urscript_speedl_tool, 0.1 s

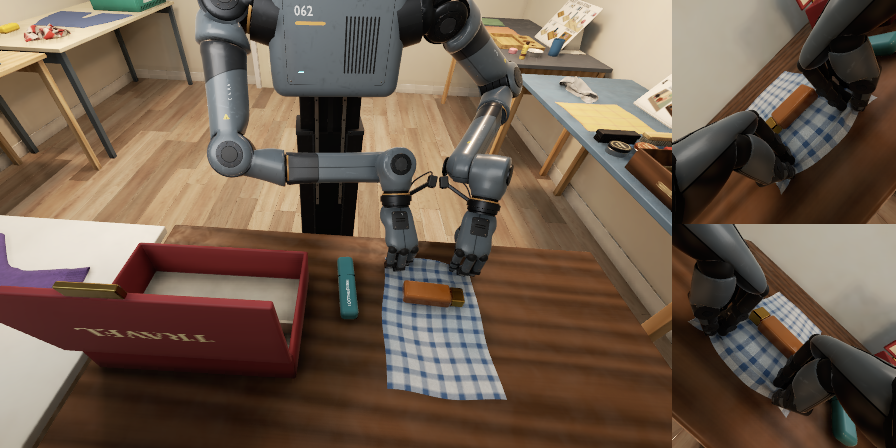R 166 565 475, 1 100 1, 8 1 -100, 4, tips 16 30 125, 24 50 125, 6 52 124, -13 48 121. L 292 565 463, 0 100 0, 28 0 96, 0, tips 15 -34 125, 24 -47 124, 6 -48 125, -13 -48 121. Base. Camera 582, 2 69 73, 100 -3 0

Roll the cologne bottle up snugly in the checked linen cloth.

speedl(in_tool([-0.002, 0.003, -0.005, 0.00, 0.00, 0.00]), a=5) # right
rq_move(255) # right
set_thumb([-0.002, 0.014, 0.001]) # right
set_index([0.000, 0.000, 0.000]) # right
set_middle([0.000, 0.000, 0.000]) # right
set_ring([0.000, 0.000, 0.000]) # right
speedl(in_tool([0.000, -0.007, -0.007, 0.00, 0.00, 0.00]), a=5) # left
rq_move(255) # left
set_thumb([-0.001, -0.018, 0.002]) # left
set_index([0.000, 0.000, 0.000]) # left
set_middle([0.000, 0.000, 0.000]) # left
set_ring([0.000, 0.000, 0.000]) # left
set_base([0.000, 0.000, 0.00])
